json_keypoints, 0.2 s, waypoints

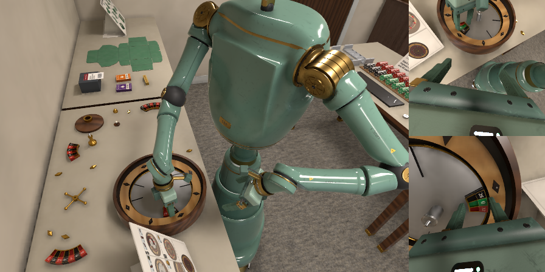R 430 36 897, 2 13 -99, 20 97 13, 53. L 267 194 1026, 27 -58 -77, -90 -43 0, 110. Base. Camera 669 512 1754, -47 -56 -68, -78 62 3
{"right": {"points": [428.1, 20.2, 1015.8, 422.4, 0.3, 892.1, 437.3, 71.4, 901.6]}, "left": {"points": [235.0, 264.1, 1117.9, 208.6, 166.7, 1026.0, 326.1, 222.2, 1025.3]}, "base": [0.0, 0.0, 0.000]}

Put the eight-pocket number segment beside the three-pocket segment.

{"right": {"points": [427.7, 19.5, 1022.4, 421.7, -2.3, 898.4, 437.4, 72.7, 908.5]}, "left": {"points": [234.9, 263.8, 1117.9, 208.4, 166.5, 1026.0, 326.0, 221.9, 1025.4]}, "base": [0.0, -0.1, 0.000]}
